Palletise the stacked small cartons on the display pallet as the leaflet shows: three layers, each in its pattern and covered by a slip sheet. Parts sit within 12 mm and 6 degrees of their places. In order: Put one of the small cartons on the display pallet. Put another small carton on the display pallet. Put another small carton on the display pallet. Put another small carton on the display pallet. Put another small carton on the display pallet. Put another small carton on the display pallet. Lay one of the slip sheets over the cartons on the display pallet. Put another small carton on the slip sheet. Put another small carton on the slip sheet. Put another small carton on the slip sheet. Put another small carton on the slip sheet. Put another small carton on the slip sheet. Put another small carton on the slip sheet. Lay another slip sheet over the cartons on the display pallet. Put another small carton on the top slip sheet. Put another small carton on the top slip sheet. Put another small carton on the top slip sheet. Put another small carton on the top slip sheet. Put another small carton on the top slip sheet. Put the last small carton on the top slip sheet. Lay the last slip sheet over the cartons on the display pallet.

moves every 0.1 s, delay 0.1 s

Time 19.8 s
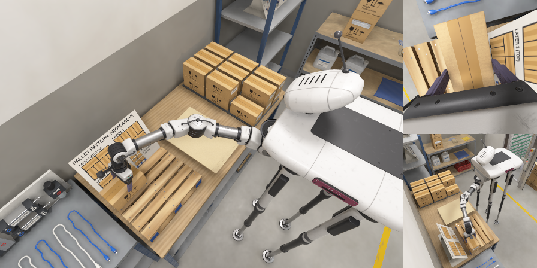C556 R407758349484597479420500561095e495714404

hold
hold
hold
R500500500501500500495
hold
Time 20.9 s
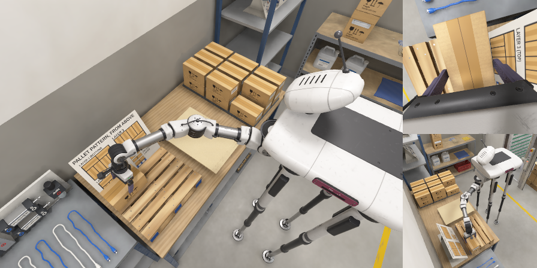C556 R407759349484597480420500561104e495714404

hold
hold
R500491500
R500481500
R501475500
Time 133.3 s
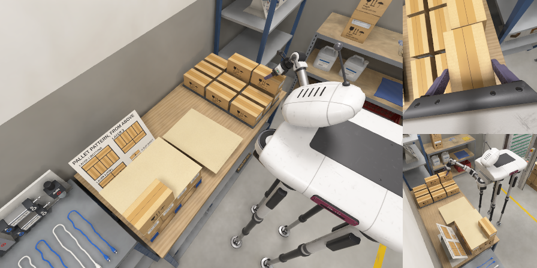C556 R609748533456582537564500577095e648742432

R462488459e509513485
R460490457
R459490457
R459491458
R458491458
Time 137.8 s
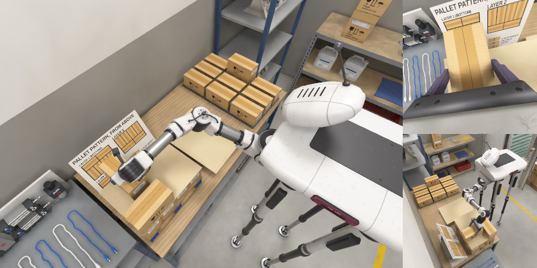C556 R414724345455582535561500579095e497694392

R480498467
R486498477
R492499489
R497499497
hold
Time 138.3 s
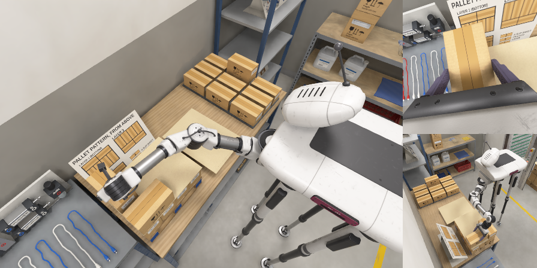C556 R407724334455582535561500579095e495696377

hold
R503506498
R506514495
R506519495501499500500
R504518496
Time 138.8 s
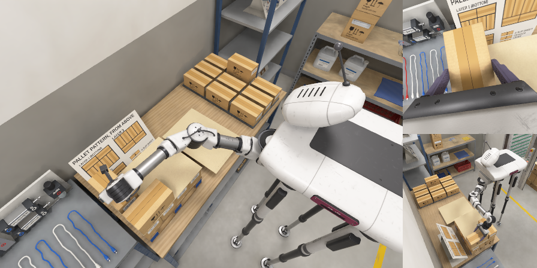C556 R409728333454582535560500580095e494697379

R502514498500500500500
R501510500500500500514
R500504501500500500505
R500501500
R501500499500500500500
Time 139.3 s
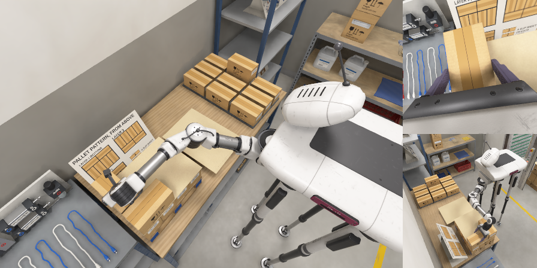C556 R409733333454582535560500580095e493699381

hold
R500500500500500500495
hold
hold
R500500500500500500495
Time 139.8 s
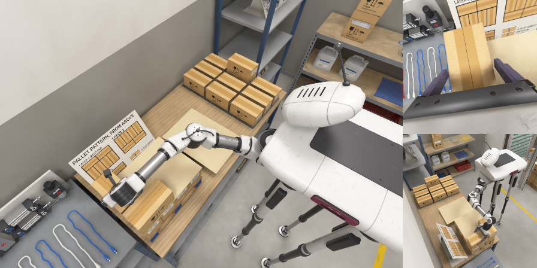C556 R409733333454582535560500580101e493699380

R500500500500500500495
hold
hold
R500491500
R500481500
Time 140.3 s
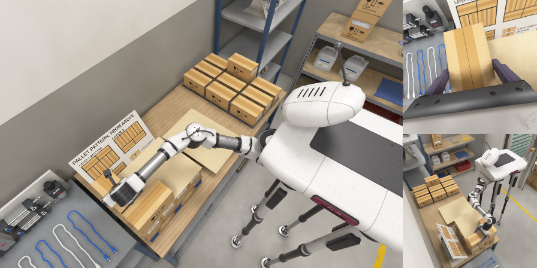C556 R409732333454582535560500580099e493699380

R500475500
R501475502
R503480509
R507485518500500500508
R512494534
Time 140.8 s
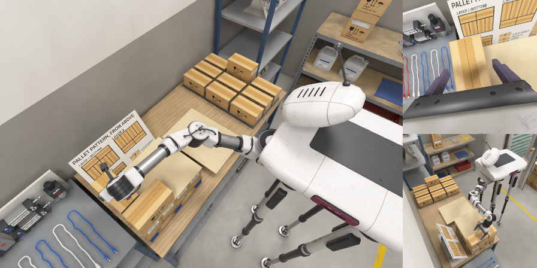C556 R410721335454582535560500580099e495694379

R517501546
R519505553e513499559
R520507554e516502558
R520508554
R520508554
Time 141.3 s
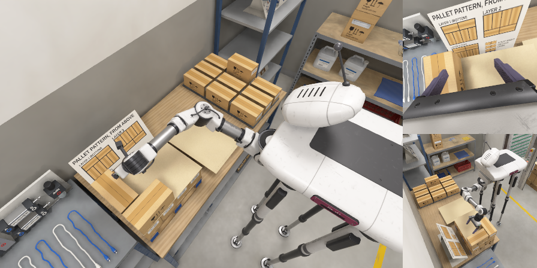C556 R420722359454582535560500580107e501692405

R520508555
R520508555500501499500
R520509554
R520509553
R520509554
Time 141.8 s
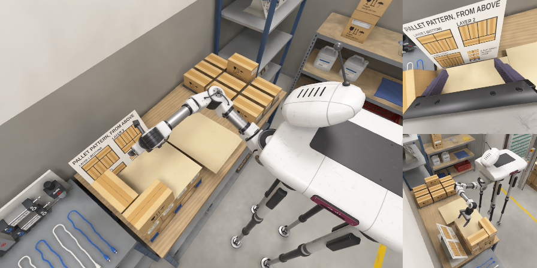C556 R430726387454582535561500579107e515693430

R520509554e534512537
R521510554500501499500
R520510553
R520510553
R521510554500501500500
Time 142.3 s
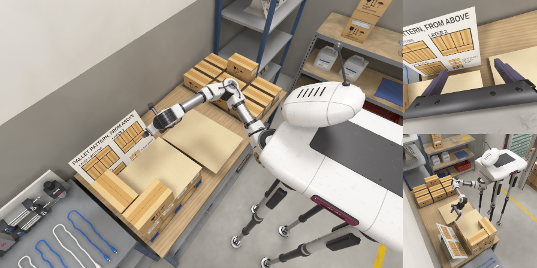C556 R441731415455582535561500579107e534699449

R521510554
R520511553
R520512553
R520512553
R521512553
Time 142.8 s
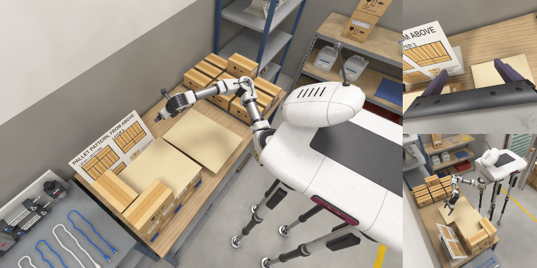C556 R453737445455582536562500579107e560707462

R521512553500501499500e534517510
R520513553e531518508
R520514553500501500500
R520514553
R520514552
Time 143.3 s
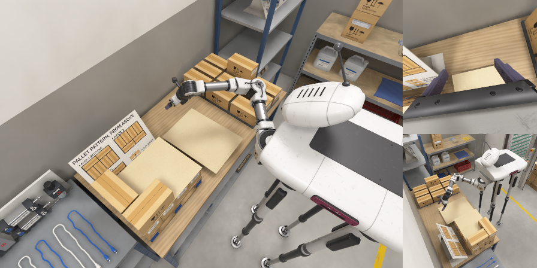C556 R462743470455582536563500578107e574715465

R520514552
R520515553500501500500
R519514553
R519514553
R519514552
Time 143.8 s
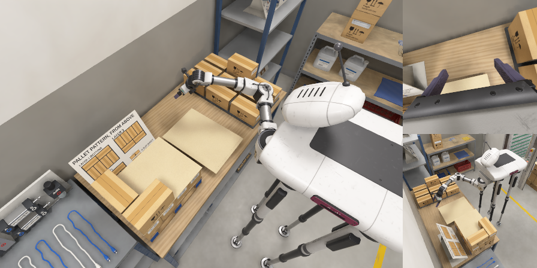C556 R474751500455582536563500577107e587723466

R519514553
R518513553
R519514553
R518514553
R518513553501501499500
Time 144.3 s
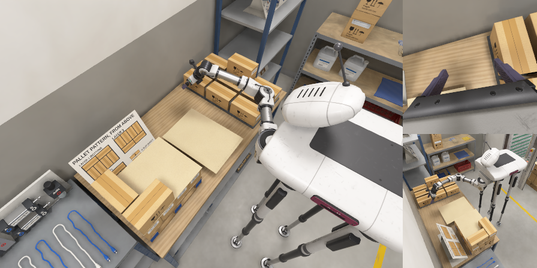C556 R483758528455582536563501577107e588729466

R518513553
R517513551
R516512549
R513511544
R510509535
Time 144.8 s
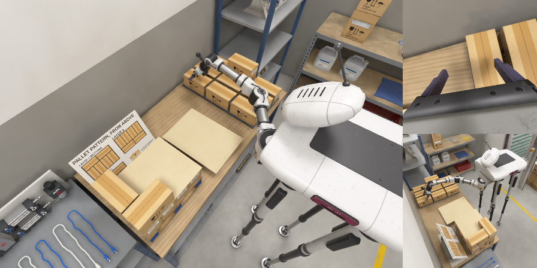C556 R492764552456582536564500577107e581731467

R506506525
R503502513
hold
hold
R500500500500500500500
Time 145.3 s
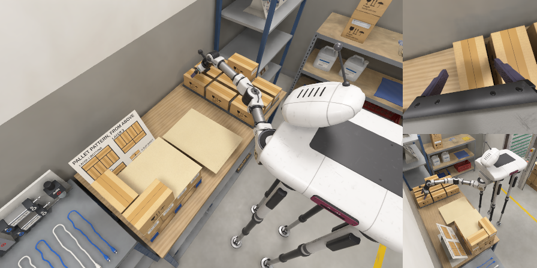C556 R494767561456582537564500577107e572731466

hold
hold
R501510501
R502520501
R502526501
R500525500
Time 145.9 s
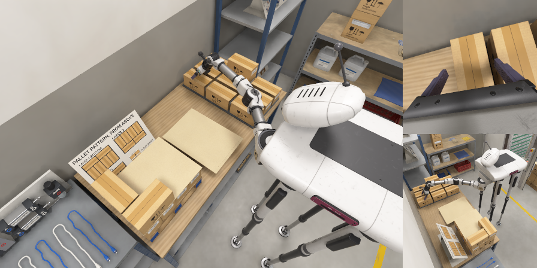C556 R495773561456582537564500577107e572734466

R500521500
R500515500
R500508500
hold
hold
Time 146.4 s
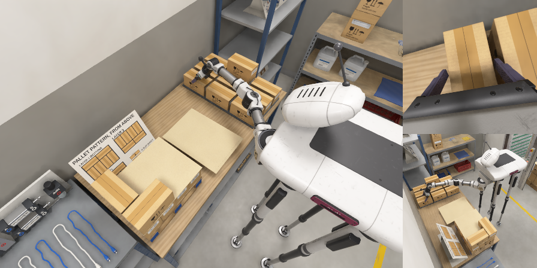C556 R495780561456582537564500577107e573738466

R500499500500500500484
hold
R500500500
hold
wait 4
R499491498500500500505
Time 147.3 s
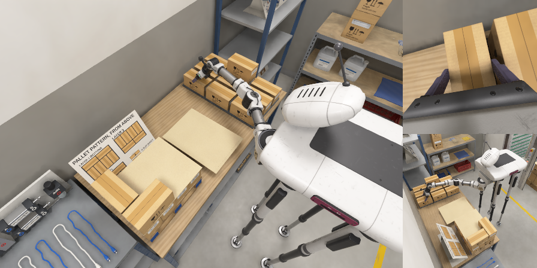C556 R495780561456582537564500577095e573738466

R496481496
R488474486
R479475474
R473476465
R470478461
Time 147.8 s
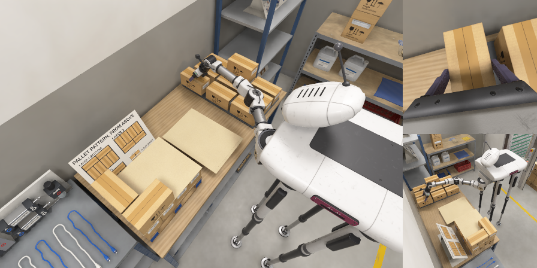C556 R488770554456582537564500577095e575734466

R469478457e503492501
R470478456e501493500
R472478455
R473477455
R475479453
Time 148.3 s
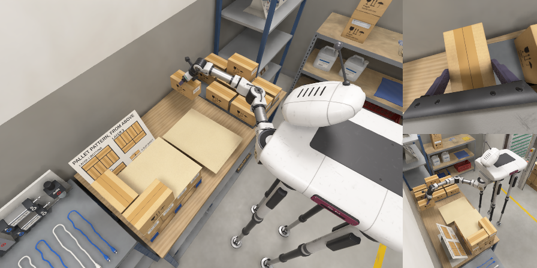C556 R473759531456582537564500577095e577729467

R477479452
R479478451500499501500
R481477450
R485477450
R487477449500499500500
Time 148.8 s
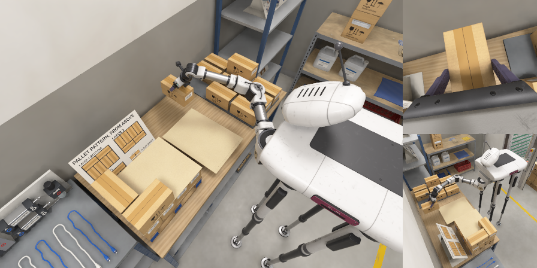C556 R461747503455582537563500577095e574720466

R490477449
R491478448499499500500
R492478447
R493479447500499500500
R494480446
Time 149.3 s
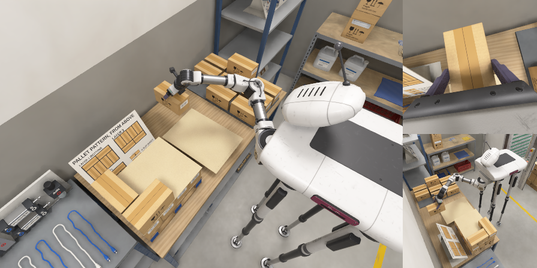C556 R457737479455582536563500578095e571713465

R494482446500499500500
R492483446
R490484445
R488487445500499500500
R487489446
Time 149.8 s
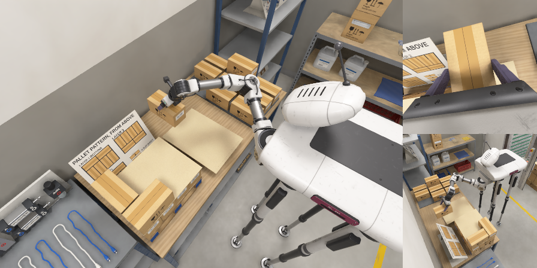C556 R452728448455582536561500579095e559702460

R484491446
R482493446
R480495446
R480496446
R480497446500499501500
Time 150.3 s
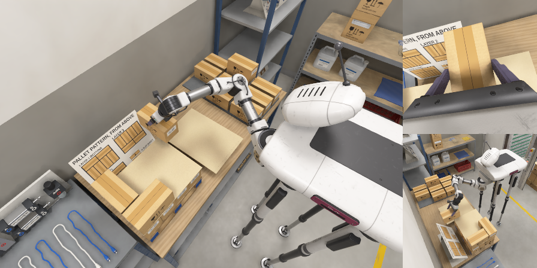C556 R443725420455582535561500579095e541695451

R480498446
R481499447e462496471
R482498446
R483499446
R484498445
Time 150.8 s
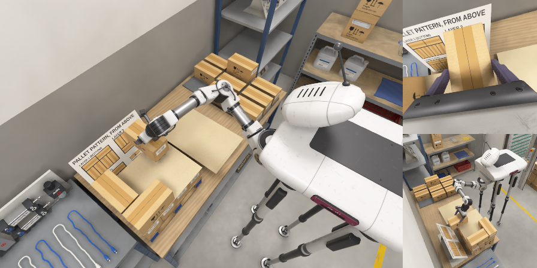C556 R433724392455582535561500579095e521692435

R485499444
R486498444
R489498448
R492498454
R494498463
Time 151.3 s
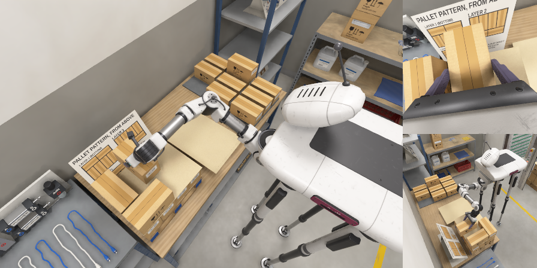C556 R426724364455582535561500579095e507690415

R496498474
R498498486
hold
hold
hold
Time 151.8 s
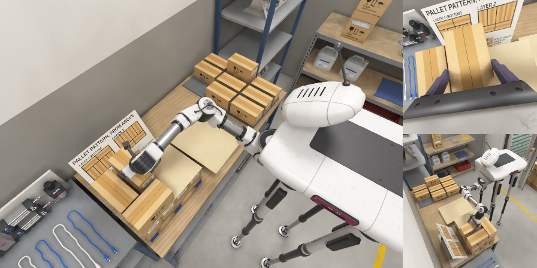C556 R425723357454582535561500580095e504690409

R502507498
R504515496
R504519496
R504519497
R503515498
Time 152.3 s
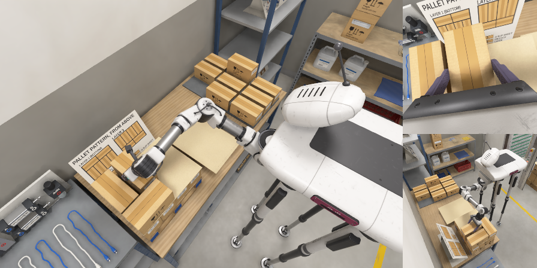C556 R426729356454582535561500579095e504691409

R501510499500500500514
R500504500500500500505
hold
hold
R500500500499500501500
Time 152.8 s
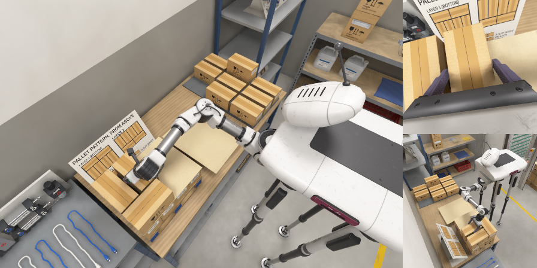C556 R427733356454582535561500579100e503693410

R500496500495500504500
R500492500490500507500
R500490500487500509500e509507523
R500490499488500509500e505515522
R497494496493500505500e498515509
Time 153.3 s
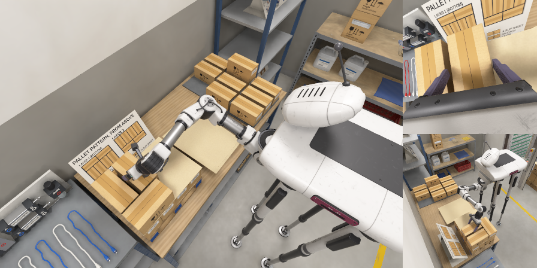C556 R427730356446581524560517578100e506694416

R494498493497500502500e493511497
R494500492e494505493
R496500494e496503495
hold
hold
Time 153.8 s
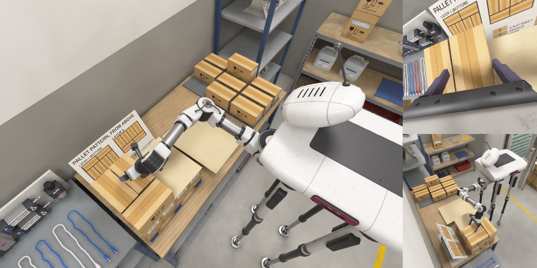C556 R424728353443580520559523577100e504699417

hold
R500495500
R501489502
R504484506
R508484512
R516491524500500499500
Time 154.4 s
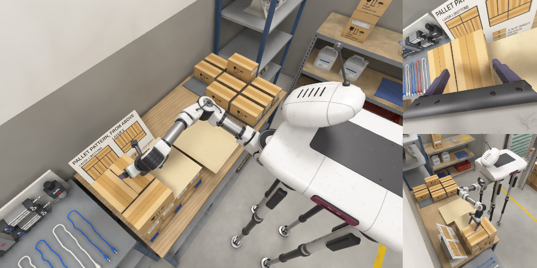C556 R426724354443580520559523577100e505698417

R524498537500500499510
R529503546500500498500
R531504548499500497500
R532505549499500495500
R532506549499500495500e535514539
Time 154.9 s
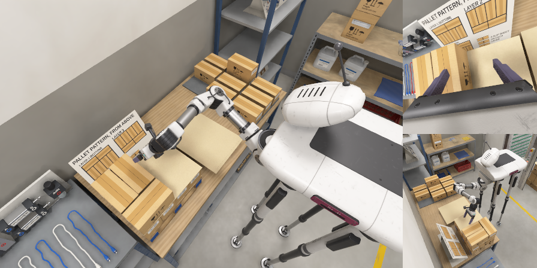C556 R439723375445581519560522577109e517698434

R532507549498500494500
R532507548498500494500
R532507548499500494500
R532507548499500494500
R532507549498500494500e547509524
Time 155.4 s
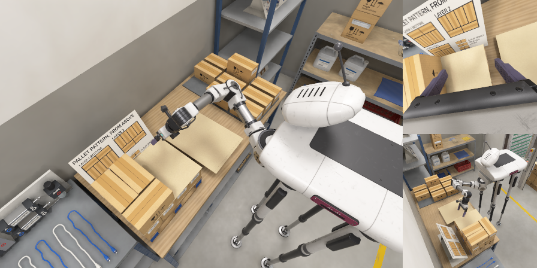C556 R456726400453586517561518577110e537705453

R532506549498500494500e552503521
R532506549499500495500
R532506548499500495500
R532506548499500494500
R532506548499500494500e546506507
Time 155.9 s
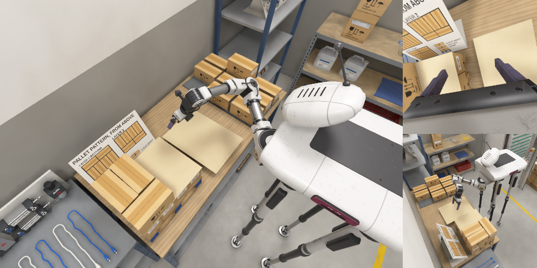C556 R473730425461591514562515577110e563710463

R533506549499500494500e548499503
R533506549498500494500
R532506548498500495500
R532507548499500495500e537504498
R533506549499501494500e537493494
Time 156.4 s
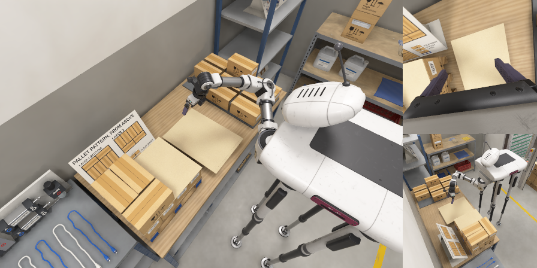C556 R492733452471595511563510577110e589714464

R533505548499501494500
R533506548499500495500
R532507548499500495500e526495493
R532506549499500495500e522489492
R533504548499500495500
